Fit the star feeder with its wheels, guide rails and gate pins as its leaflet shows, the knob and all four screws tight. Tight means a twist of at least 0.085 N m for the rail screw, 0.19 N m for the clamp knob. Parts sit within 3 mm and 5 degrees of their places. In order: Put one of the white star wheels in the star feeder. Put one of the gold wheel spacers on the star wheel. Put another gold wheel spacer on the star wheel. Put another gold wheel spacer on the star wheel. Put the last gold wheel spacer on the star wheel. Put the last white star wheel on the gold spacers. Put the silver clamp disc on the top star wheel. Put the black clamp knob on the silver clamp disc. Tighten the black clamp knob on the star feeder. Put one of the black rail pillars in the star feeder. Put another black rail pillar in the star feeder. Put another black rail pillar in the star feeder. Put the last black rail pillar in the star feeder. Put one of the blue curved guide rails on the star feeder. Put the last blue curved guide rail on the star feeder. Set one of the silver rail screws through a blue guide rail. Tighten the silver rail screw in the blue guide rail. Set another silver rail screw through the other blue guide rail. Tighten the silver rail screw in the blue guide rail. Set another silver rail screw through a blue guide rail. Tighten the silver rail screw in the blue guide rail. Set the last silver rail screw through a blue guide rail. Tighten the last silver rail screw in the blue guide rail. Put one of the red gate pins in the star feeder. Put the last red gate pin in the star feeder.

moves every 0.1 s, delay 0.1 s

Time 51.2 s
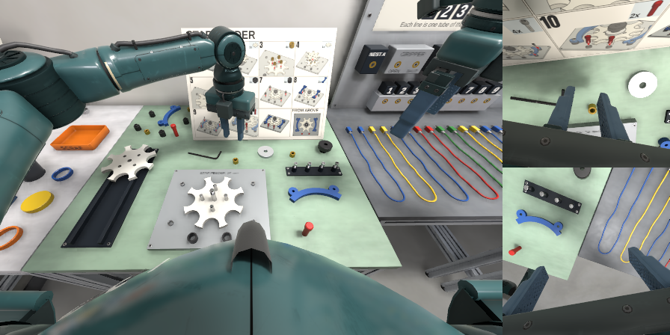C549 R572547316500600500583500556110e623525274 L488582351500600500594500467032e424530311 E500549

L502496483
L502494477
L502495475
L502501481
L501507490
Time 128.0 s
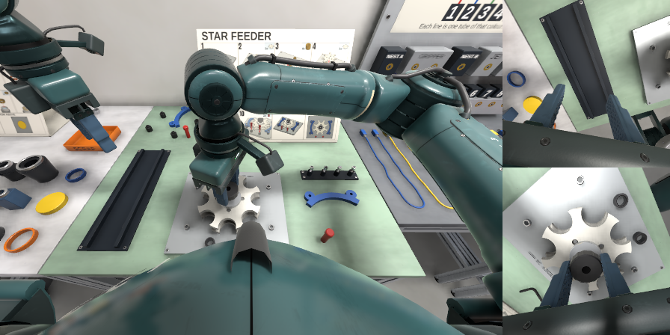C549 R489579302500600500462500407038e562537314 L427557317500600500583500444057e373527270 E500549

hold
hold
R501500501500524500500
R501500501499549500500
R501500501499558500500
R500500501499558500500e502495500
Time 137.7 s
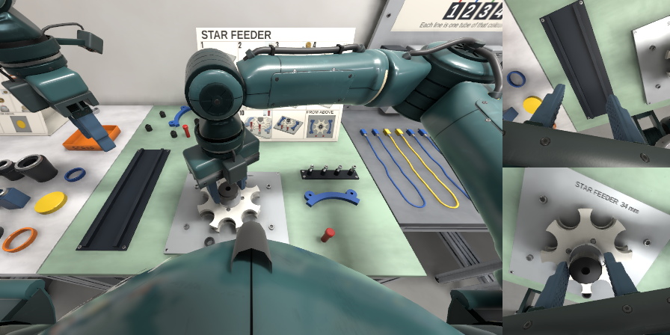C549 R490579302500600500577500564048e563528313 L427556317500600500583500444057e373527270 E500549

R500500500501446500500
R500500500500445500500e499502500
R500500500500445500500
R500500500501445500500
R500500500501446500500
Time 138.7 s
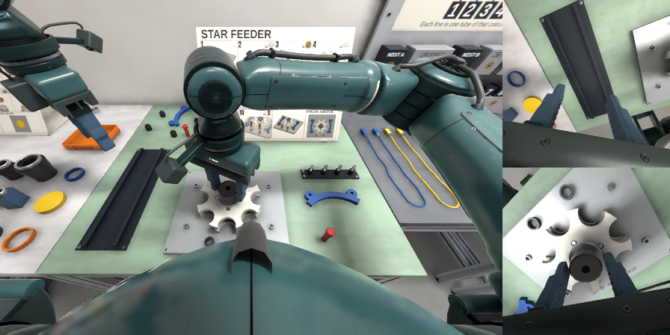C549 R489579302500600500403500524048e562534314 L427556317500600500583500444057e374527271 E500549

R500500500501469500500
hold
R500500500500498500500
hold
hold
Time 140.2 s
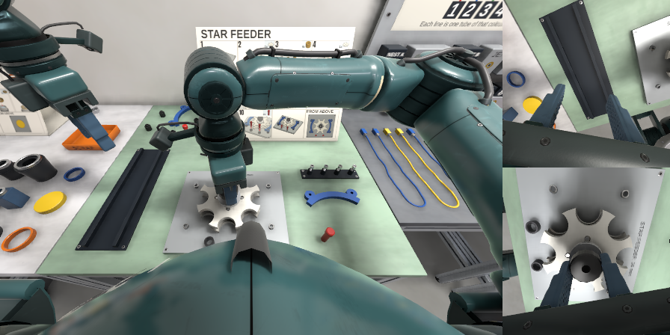C549 R490579302500600500482500598038e563530313 L427556317500600500583500444057e373527271 E500549

R499500501499526500500
R499500501499526500500
R499500501499526501500
R499500501499526501500
R499500501499526501500
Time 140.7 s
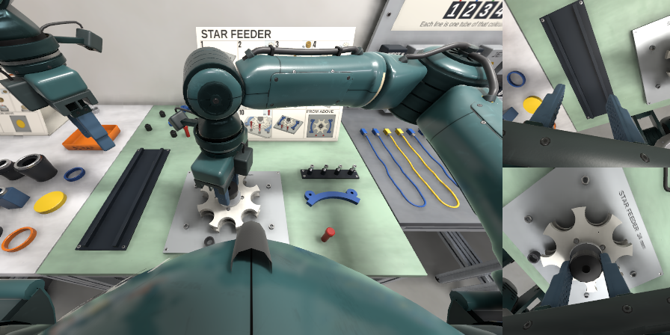C549 R490579302501600500536499593038e563529313 L427556317500600500583500444057e374527271 E500549

R499500501499526500500
R499501501499526500500
R499501502500525500500
R499501502500520500500
R500500500500494500500
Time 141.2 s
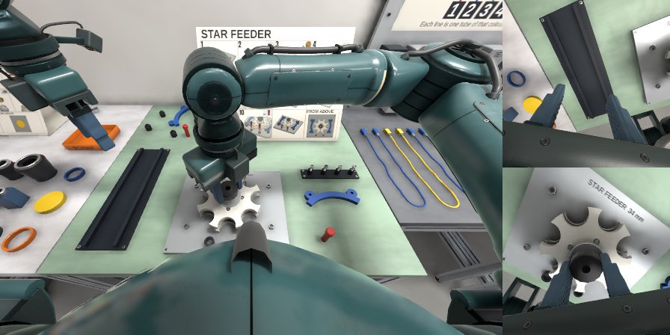C549 R490579302501600500575499567038e562528313 L427556317500600500583500444057e374527271 E500549

hold
hold
hold
hold
R500500500500498500511 L498503510500498500478
L495506521500496500500
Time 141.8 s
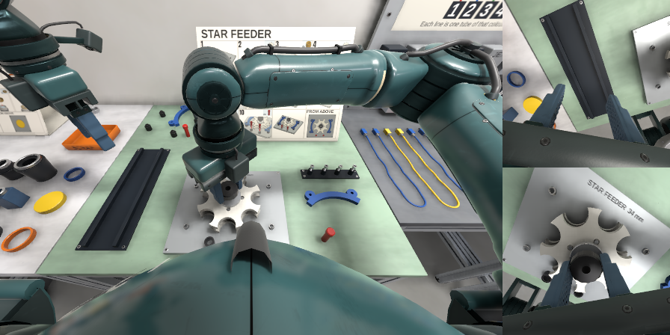C549 R490579302501600500572499569038e563528313 L427556317500600500583500444057e374527271 E500549

L492510532500494500500
L490513540501492500500
L488516549501490500500
L487517554501489500500
L486518556501488500500e520499527
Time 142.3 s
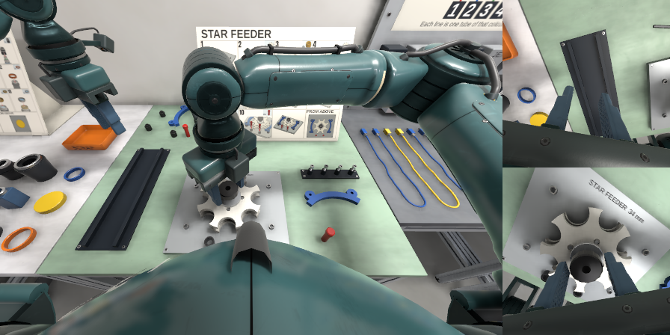C549 R490579302501600500571499571049e562528313 L423562335500600499589500455035e378528279 E500549

L486517556501488501500
L486516556501489501500
R500498500 L487517554501489500500
R500491500 L489518545502491500500
R501482500 L491519534502493501500
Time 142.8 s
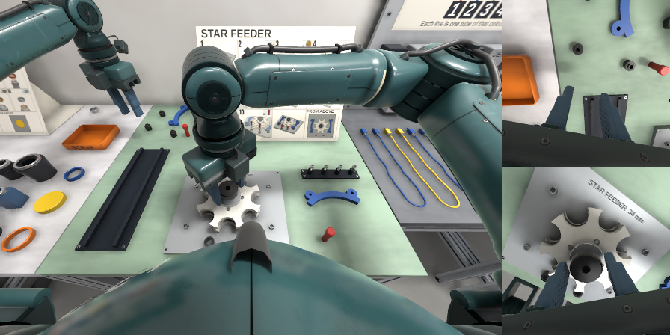C549 R490578302501600500571499571049e562528313 L415571366501600499597499476035e393529295 E500549

R505475500 L495519520501496501500
R513473502500501500500 L498517508
R529479506500502500500 L500510502
R545486509500503500500
R554489510500504500500e554499486
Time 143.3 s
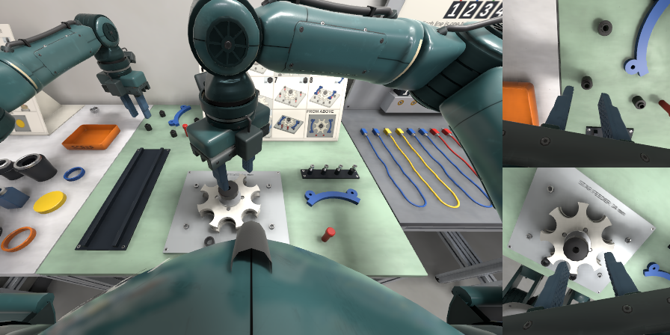C549 R496566303501600500572499570049e569523311 L413580375500600500598500482035e401533302 E500549

R556490510500504500500e555499481
R555489510500503500500e552498476
R555489511500503499500e551493470
R556489511500503499500e547495467
R556489510500504500500e543502466
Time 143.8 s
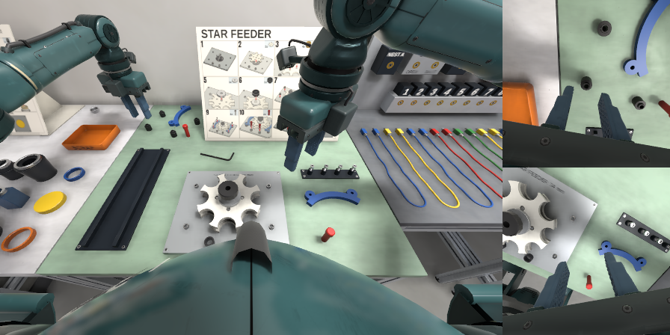C549 R527560308500600500576500564049e599522299 L413580375500600500598500482035e400533301 E500549

R556489510500504500500
R556489511500503499500
R555489511500503499500e528500464
R552491510500504499500e523498466
R545495509
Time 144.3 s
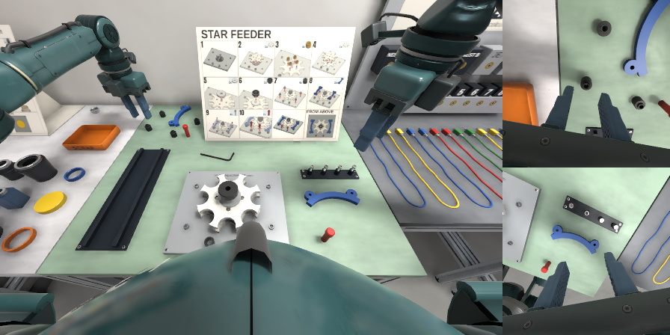C549 R557554314499600500580501559049e619524280 L413581375500600500598500482035e400533301 E500549

R535503507500502499500
R520510505
R507513502
R501509501
hold
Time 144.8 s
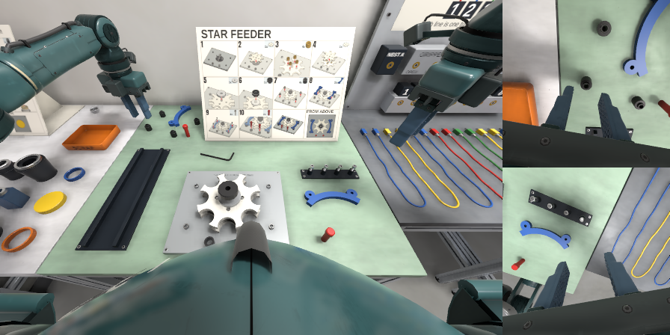C549 R573556316500600499582500557049e626527270 L413580375500600500598500482035e400533301 E500549

hold
hold
R500500500 L500508500
L500516500
L499521500
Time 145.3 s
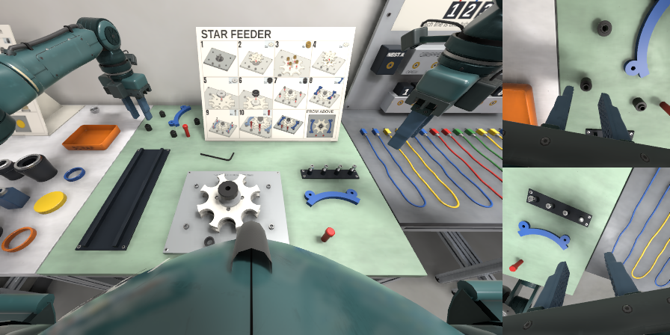C549 R573557316500600500582500557049e626527270 L413583375500600500598500482035e400534301 E500549

L500520500
L500518500e499506498
L500514500e498504499
L500508500e499503499
L500503500e499501499
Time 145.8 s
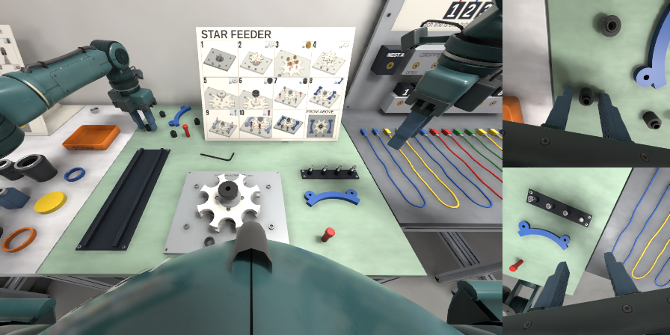C549 R573557316500600500582500557049e626527270 L413593375500600500598500482035e400538301 E500549

Le499499499
L500499500500500500474
hold
hold
hold
hold
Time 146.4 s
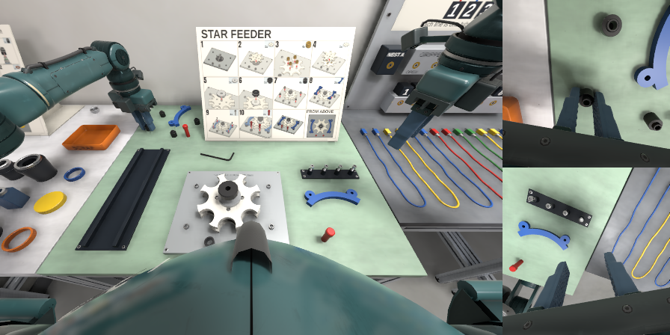C549 R573557316500600500582500557049e626527270 L413592375500600500598500482018e400538301 E500549

hold
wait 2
L500490500
L502481498
L511480488500498500500
L521485475500496500500
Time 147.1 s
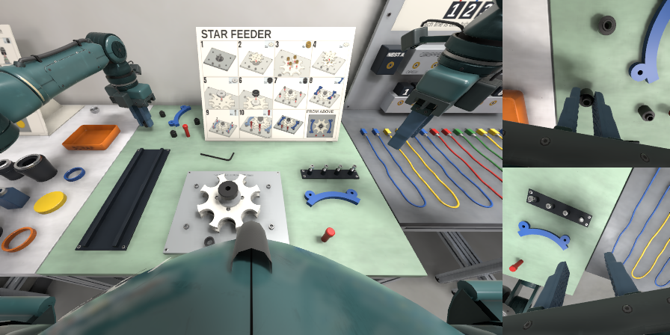C549 R573557316500600500582500557049e626527270 L414587374500600500598500483018e399536301 E500549

L530489464500494499500
L537493458499493499500e480496483
L539494456499493499500e484495485
L539494455499493499500e488496488
L539495454499492500500
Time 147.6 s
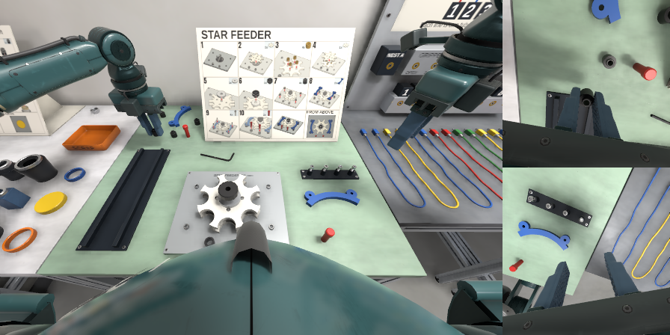C549 R573558316500600499582500557049e626527270 L432582354500600501600500494018e389534292 E500549

L539495456499492500500
L540494455499493499500
L539494456498493499500
L539494456499493499500
L538495457499493500500e511493510
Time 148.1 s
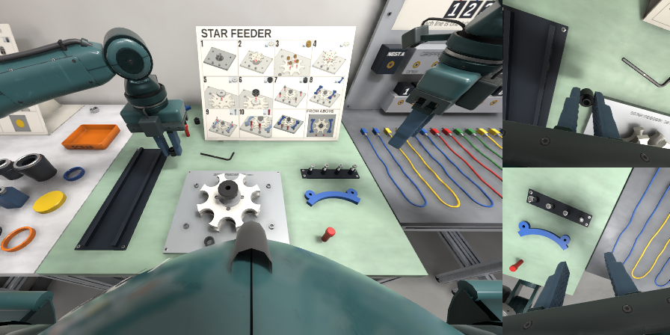C549 R573557316500600500582500557049e626527270 L453578329500600501600500508018e388532291 E500549

L532500464499494500500e513493511
L525506472499495499500
L514512484
L505514493
L501509499
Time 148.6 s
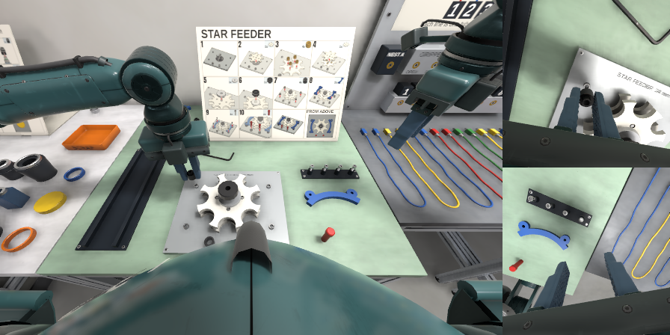C549 R573557316500600500582500557049e626527270 L466581314500600500599500517018e393531296 E500549

hold
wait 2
L500501500
L500503500
L500505500
L501505500
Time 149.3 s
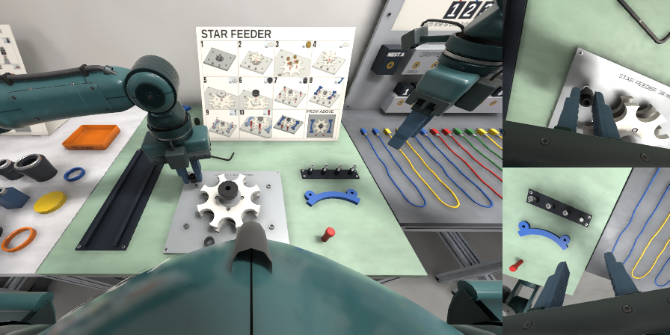C549 R573557316500600500582500557049e626527270 L466583314500600500599499517018e393533296 E500549

L501504500
L500504500
L500505500
L500505500
L500505500
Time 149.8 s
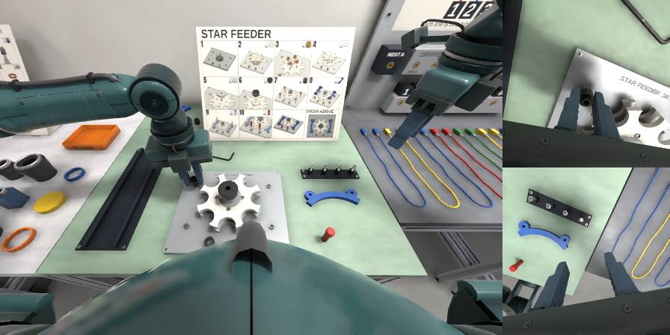C549 R573557316500600500582500557049e626527270 L466586314501600500599499517018e393534296 E500549

L500504500
L500504500
L500504500
L500504500
L500505500
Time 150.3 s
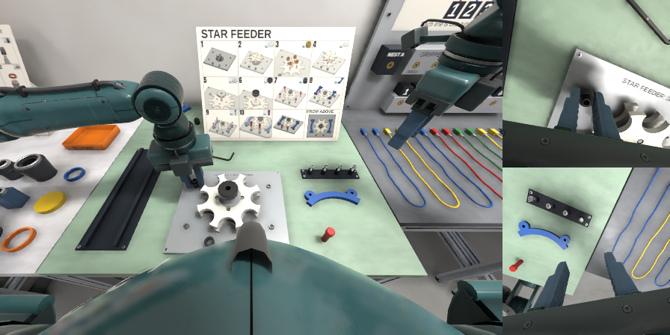C549 R573557316500600500582500557049e626527270 L466588314500600500599499517018e393535296 E500549

L500505500
L500502500
hold
hold
L500500500
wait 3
L500500500500500500510
hold
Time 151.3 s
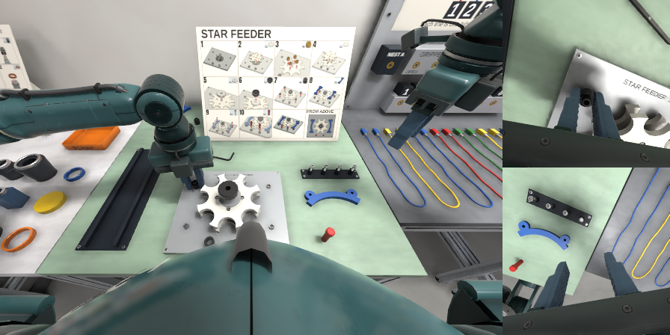C549 R573557316500600500582500557049e626527270 L466589314500600500599499517018e393536296 E500549

hold
hold
L500497500
L500488500
L499479502500500500507
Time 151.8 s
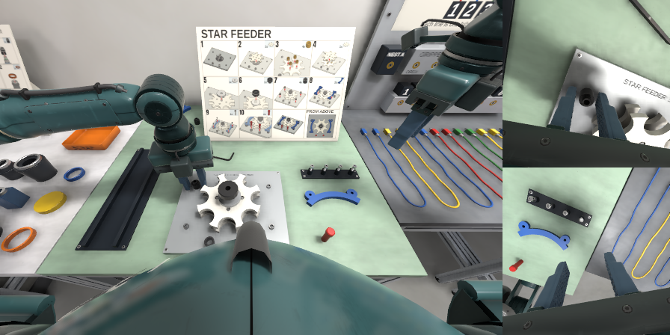C549 R573557316500600500582500557049e626527270 L466589314500600500599499517028e393535296 E500549

L496474507501499501500
L490477516
L481486532503498501500
L473495545505497502500
L469497551505496502500
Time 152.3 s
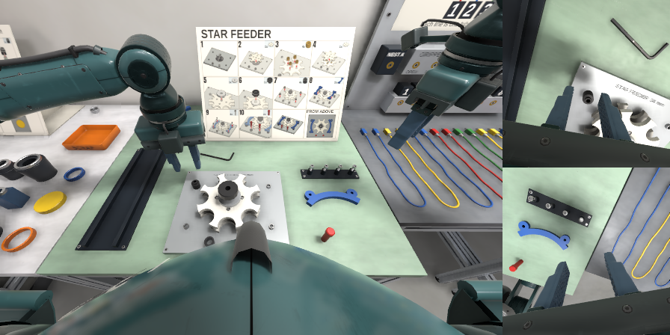C549 R573557316500600500582500557049e626527270 L462578322499600503598500519035e391531295 E500549

L469498551505497502500e497497497
L468498552506497502500
L467497553506496502500
L467498553506496502500
L469498553506497502500
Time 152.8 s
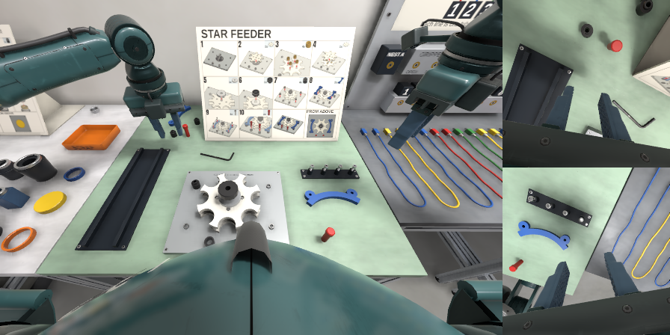C549 R573557316500600500582500557049e626527270 L444576350496599511597501526035e391531294 E500549

L469497553506497502500
L469497552507497502500e515498512
L469497552507497502500e518496512
L470498549506497502500
L476504540505498501500
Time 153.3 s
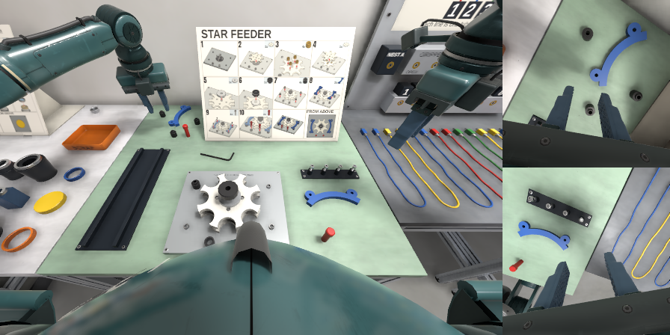C549 R573557316500600500582500557049e626527270 L427575379492597521595501532035e399530300 E500549

L483510530504498501500
L491513519
L497513509
L500507504
hold
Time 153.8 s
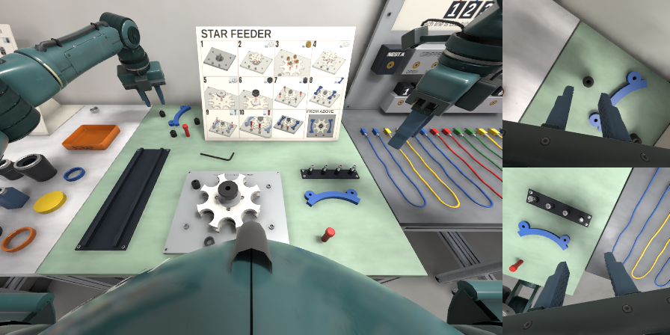C549 R573557316500600500582500557049e626527270 L419579393490596525594500534035e408533305 E500549

hold
hold
L500508502
L500516504501500500500
L499520505
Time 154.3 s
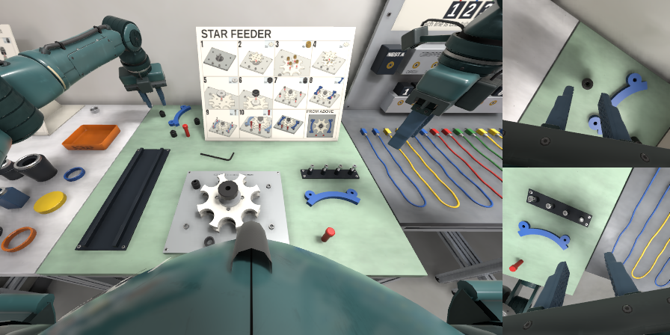C549 R573557316500600500582500557049e626527270 L419581393490596525594500534035e408534306 E500549

L498521505
L499518505
L500514504
L499507502
L499502501
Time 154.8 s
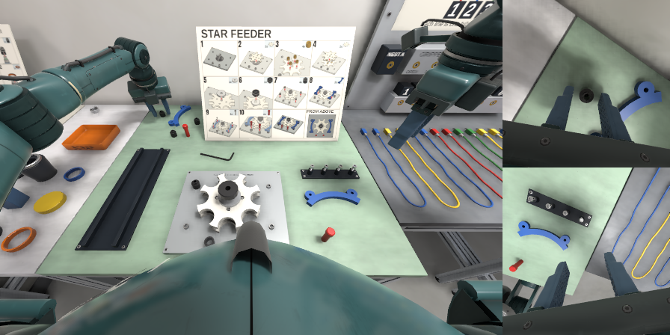C549 R573557316500600500582500557049e626527270 L418591396490596526594500534035e411539307 E500549

hold
L501500500500500500475
hold
hold
hold
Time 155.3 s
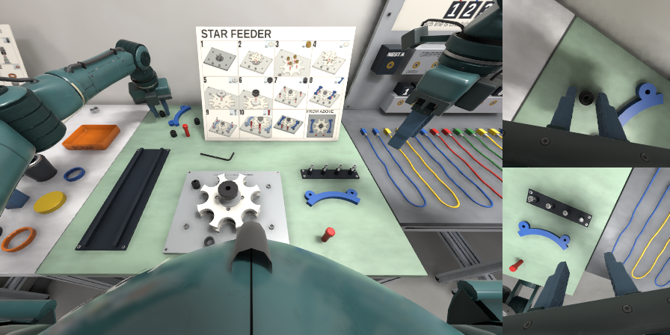C549 R573557316500600500582500557049e626527270 L418592396490596526594500534024e411539307 E500549

hold
hold
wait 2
L500490498
L502481496500502500500
L505481489498509502500e488488493
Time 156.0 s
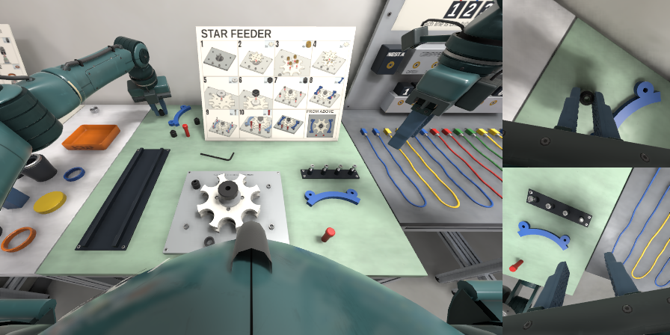C549 R573557316500600500582500557049e626527270 L418589396490596526594500534018e411539307 E500549

L508487481495518505500e484489490
L511493474494527507500e480491489
L514497469492532508500e481494489
L515497468492534509500
L515498469491535508500
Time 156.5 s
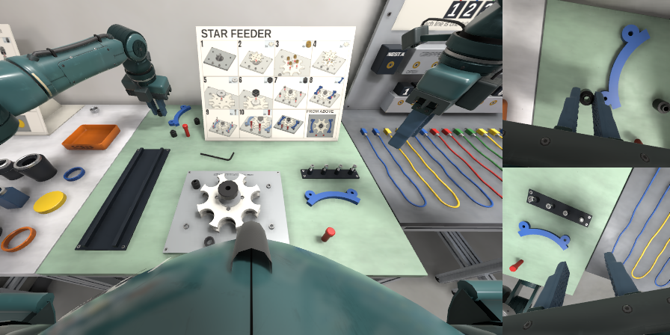C549 R573557316500600500582500557049e626527270 L424583383490597522599513489018e401533302 E500549

L514498469491535507500
L514498469491534507500
L515498469491535506500
L515498468491536505500
L514498469491535505500e493495494
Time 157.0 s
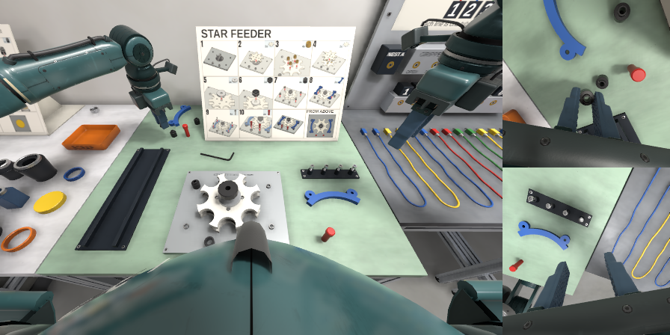C549 R573557316500600500582500557049e626527270 L432582366488598514567518428018e395532297 E500549

L514498469491535505500e495493495
L515497469491535504500
L515497468491535503500
L515497469491535502500
L514498469490535502500
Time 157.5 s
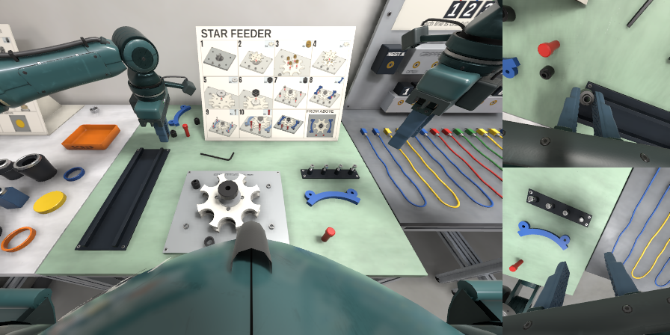C549 R573557316500600500582500557049e626527270 L440581348487599506505507400018e391530294 E500549

L514498469490534502500
L515498468491535501500e501496500
L515497469491535500500e501495500
L514497469490535500500
L514498469490535499500
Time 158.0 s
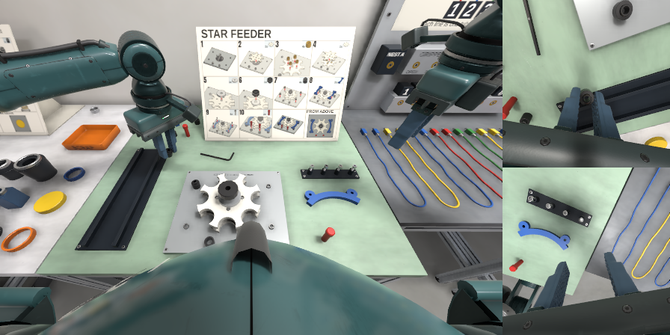C549 R573557316500600500582500557049e626527270 L448579331486599498442490419018e391529294 E500549

L515498468490535499500
L515497468490535498500
L514497469490535498500
L514497470490535497500e507497505
L514497469490535496500e506488503
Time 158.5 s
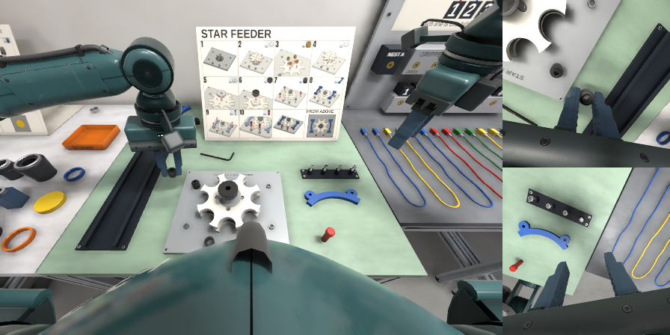C549 R573557316500600500582500557049e626527270 L456578313484598490404482477018e393530295 E500549

L514497469490534496500e507489504
L514497469489534495500e508497506
L514498469489534495500
L513499471490532495500
L510503475492527495500
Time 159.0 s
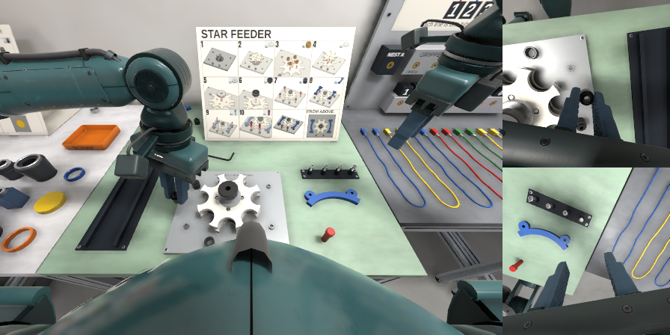C549 R573557316500600500582500557049e626527270 L464577296482597482411492544018e397527299 E500549

L506508481494519496500
L502512487496511498500
L499514493
L499509497
L500503499
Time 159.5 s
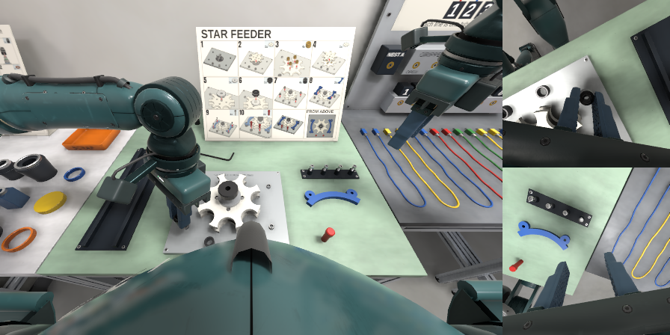C549 R573557316500600500582500557049e626527270 L465582288482596479424500565018e400532301 E500549

hold
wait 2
L500502501
L500504501
L501505500
L501505500
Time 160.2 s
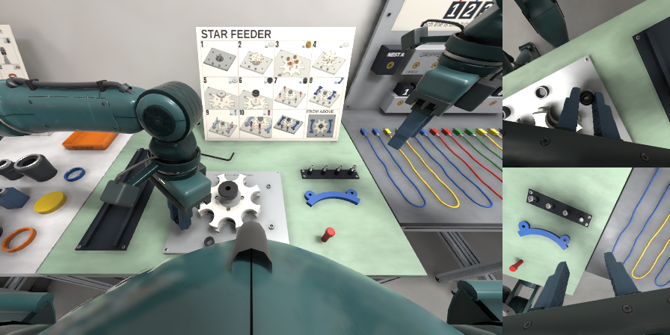C549 R573557316500600500582500557049e626527270 L465583288482596479424500565018e400533301 E500549

L500505501
L500505501
L501505500
L501505500e499498500
L500504500e500500500
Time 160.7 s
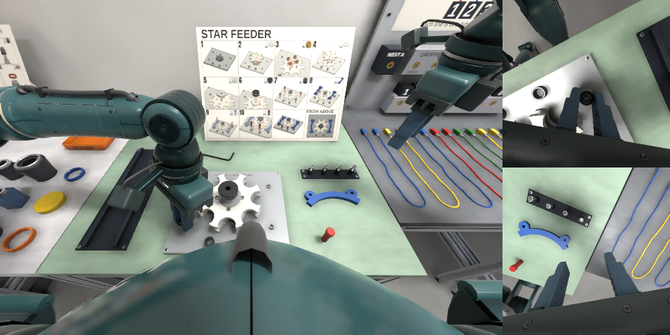C549 R573557316500600500582500557049e626527270 L466586289482596479424500565018e400534301 E500549

L500503500e499502500
L500504500e499501500
L500505500
L500504500
L500504500
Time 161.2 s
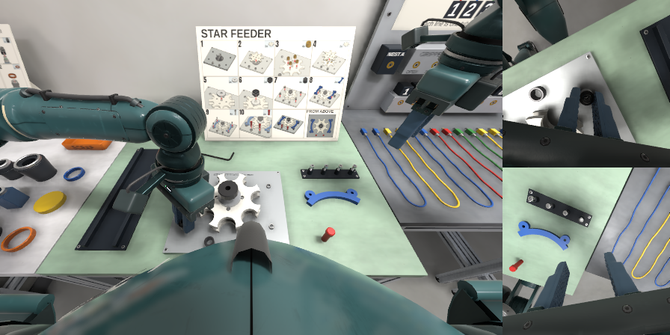C549 R573557316500600500582500557049e626527270 L466588289482596479424500565018e400534301 E500549

hold
hold
L500500500
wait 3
L500500500500500500510
hold
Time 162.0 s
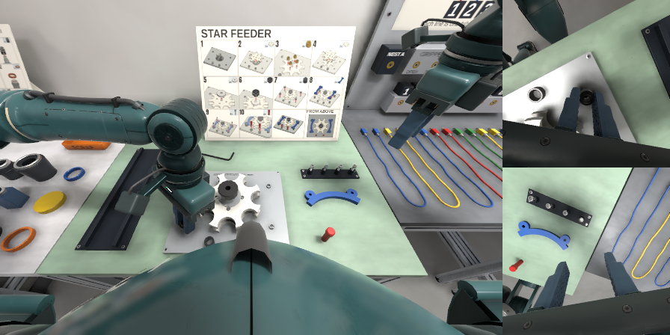C549 R573557316500600500582500557049e626527270 L466589289482596479424500565018e400535302 E500549

hold
hold
L500497500
L500489500
L501479501
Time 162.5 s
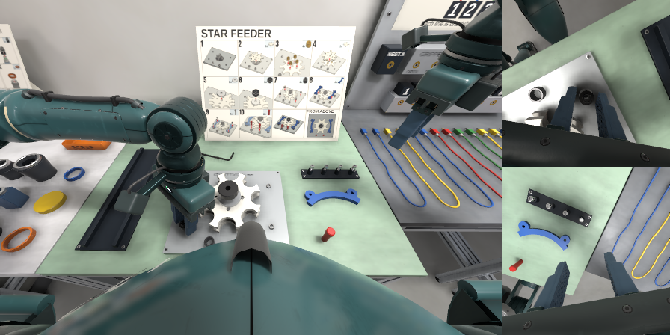C549 R573557316500600500582500557049e626527270 L466588289482596479424500565028e401535302 E500549

L503472504
L501471512501496500507
L495479525504485501500
L488488536507476503500e487489490
L484496543508471503500
